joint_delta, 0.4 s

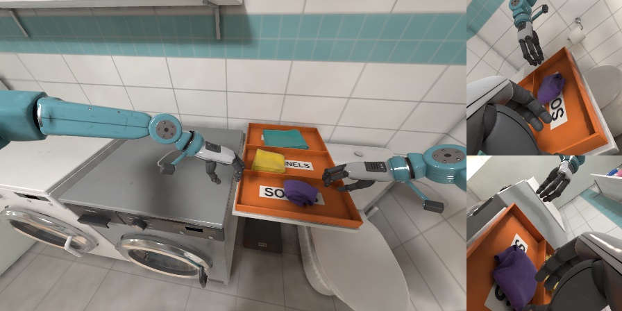R joints 95 66 -96 92 -39 48 96, 528 -256 84, 22 27 -94, 13 94 31, 32, tips 15 23 124, 21 70 126, 4 70 125. L joints 120 44 -119 110 121 -27 -29, 478 76 116, 4 -17 -98, -26 95 -17, 42, tips 15 -18 125, 21 -75 125, 4 -75 125. Torso joints 257. Base. Head 9 40. Camera 172 13 471, 76 11 -65, 15 -99 0

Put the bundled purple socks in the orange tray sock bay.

R567458479453450584592501t500500500i500500500m500500500 L500500500500500500500499t500500500i500499500m500500500 B500500500 E500500
